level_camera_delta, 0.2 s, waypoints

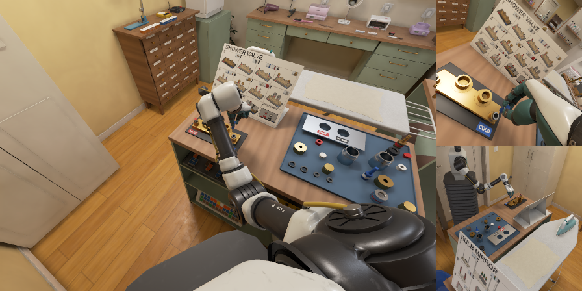R 66 507 540, -1 100 0, 49 1 87, 2, tips 15 39 125, 24 56 125, 6 57 126, -10 43 56, -22 42 51. Base. Head -25 50. Camera 643, 0 77 63, 100 0 0

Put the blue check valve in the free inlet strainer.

R508518492500494499498t500512496i499495498m499492496r500499500l501500500 E500500
